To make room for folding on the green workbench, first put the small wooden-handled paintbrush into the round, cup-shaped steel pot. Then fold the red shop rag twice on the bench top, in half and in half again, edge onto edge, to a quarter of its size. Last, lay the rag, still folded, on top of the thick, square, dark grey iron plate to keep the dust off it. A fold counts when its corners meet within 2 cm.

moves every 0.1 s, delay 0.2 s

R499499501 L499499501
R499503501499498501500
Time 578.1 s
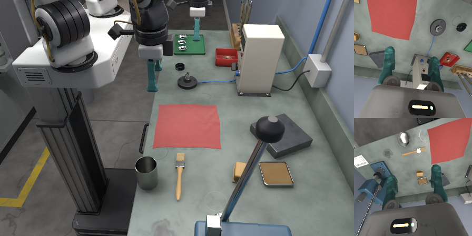C542 R487588384500600500506500600072e428499420 L516600470500600500506500600072e457504498

R500509501498494502497
R503521502496487504500
R505532504494479506497
R507541504492473509500
R508545504491470510497
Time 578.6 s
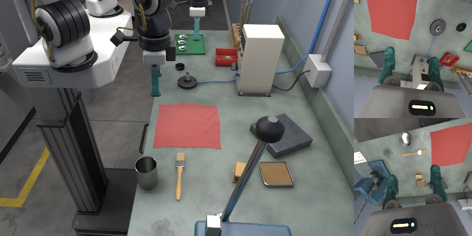C542 R487592384497600498498502600069e430499418 L516600470500600500506500600072e457504498

R509548504491469510500
R509549505490468509497
R509548504490468509500
R509548504490468509497
R510548504490469510500
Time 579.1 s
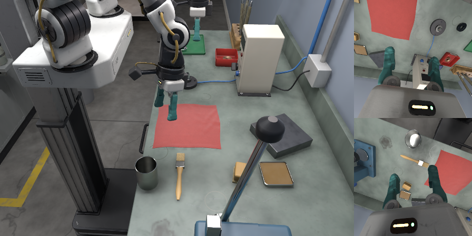C542 R492617385486596477446512583060e450503408 L516600470500600500506500600072e457504498

R510548505490469510500
R510548505490468510500
R510548505491468509495
R510547504491470508500
R510547504491472508500e535548523
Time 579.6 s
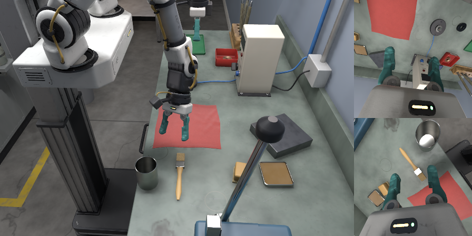C542 R497641387487589455410508543054e475519409 L516600470500600500506500600072e457504498

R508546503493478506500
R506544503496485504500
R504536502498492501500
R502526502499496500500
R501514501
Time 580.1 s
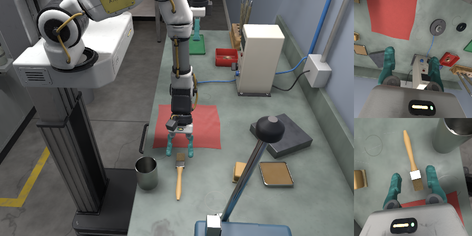C542 R501663388496582443400500507052e491541419 L516600470500600500506500600072e457504498

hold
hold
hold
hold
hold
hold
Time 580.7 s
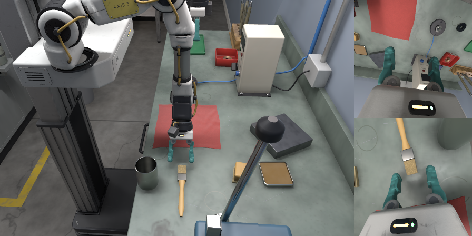C542 R502669389497582443400500505052e493548421 L516600470500600500506500600072e457504498

hold
R499499495
R500500488500499500500
R501502477
R502504471500498500500
R502504472
R502502480
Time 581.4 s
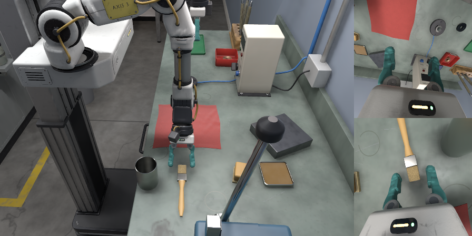C542 R503669383497582443400500504052e494549419 L516600470500600500506500600072e457504498

R500500490
R499499497
hold
hold
hold
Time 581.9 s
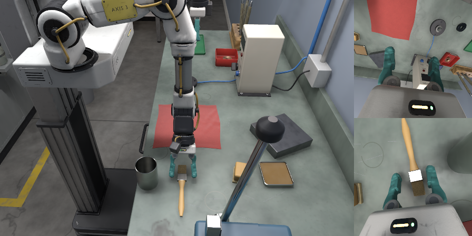C542 R503671376498582443400500503052e494551416 L516600470500600500506500600072e457504498

R499500500
R499502500
R500503501
R500503501
R500503501500499500500
R499503500
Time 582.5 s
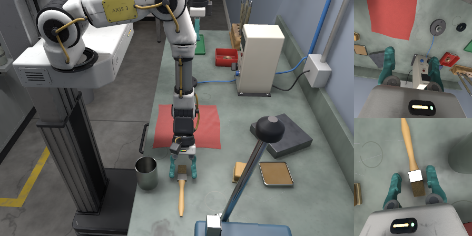C542 R504672376498582443400500503052e494552416 L516600470500600500506500600072e457504498

R499504500
R499504500
R499504501
R499503501
R499504501
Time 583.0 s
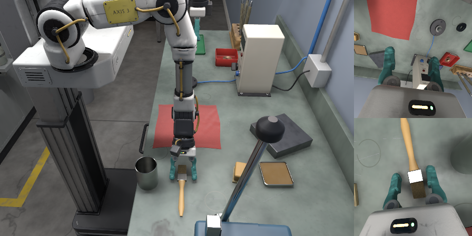C542 R504674376498582443400500502052e495554416 L516600470500600500506500600072e457504498

R499499501500500500500
hold
hold
hold
hold
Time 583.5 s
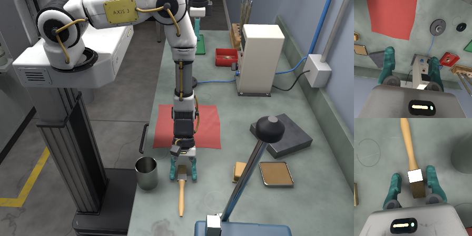C542 R504674376499582442400500502052e495554416 L516600470500600500506500600072e457504498

hold
R499499500500500500460
R499499500500500500460
R499499500500500499460
hold
R499499501500500500460
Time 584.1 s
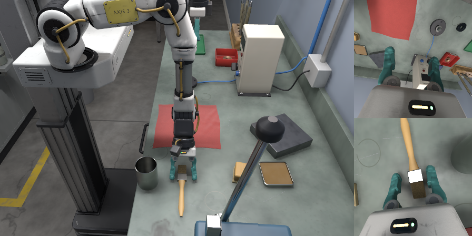C542 R504674376499582443400500502051e495554416 L516600470500600500506500600072e457504498

R500500500500500500472
hold
hold
hold
hold
